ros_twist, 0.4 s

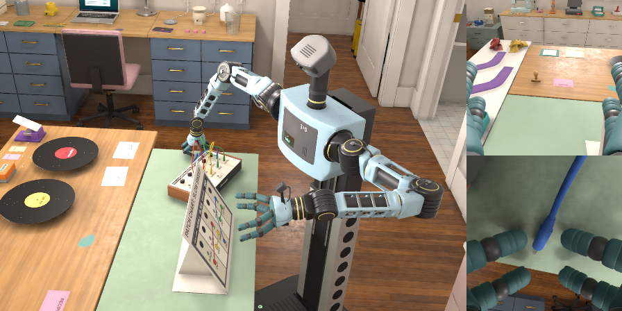R 191 -674 -1, -5 -17 -98, 97 -25 -1, 23, tips 19 -20 109, 19 20 109, -19 20 109, -19 -20 109. L 544 328 481, 88 -45 -15, -46 -89 0, 112, tips 19 66 131, 19 -66 131, -19 -66 131, -19 66 131. Base. Camera 1122 1247 1374, -43 -72 -54, -87 50 2

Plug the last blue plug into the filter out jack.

right_twist: {linear: {x: 0.000, y: 0.000, z: -0.002}, angular: {x: 0.00, y: 0.00, z: 0.00}}
right_gripper: {position: 0.021}
right_thumb: {thumb_x: 0.000, thumb_y: 0.006, thumb_z: 0.002}
right_index: {index_x: 0.000, index_y: -0.005, index_z: 0.002}
right_middle: {middle_x: 0.000, middle_y: -0.005, middle_z: 0.002}
right_ring: {ring_x: 0.000, ring_y: 0.005, ring_z: 0.000}
left_twist: {linear: {x: 0.001, y: 0.001, z: 0.000}, angular: {x: 0.00, y: 0.00, z: 0.00}}
left_gripper: {position: 0.112}
left_thumb: {thumb_x: 0.000, thumb_y: 0.000, thumb_z: 0.000}
left_index: {index_x: 0.000, index_y: 0.000, index_z: 0.000}
left_middle: {middle_x: 0.000, middle_y: 0.000, middle_z: 0.000}
left_ring: {ring_x: 0.000, ring_y: 0.000, ring_z: 0.000}
cmd_vel: {linear: {x: 0.000, y: 0.000}, angular: {z: 0.000}}
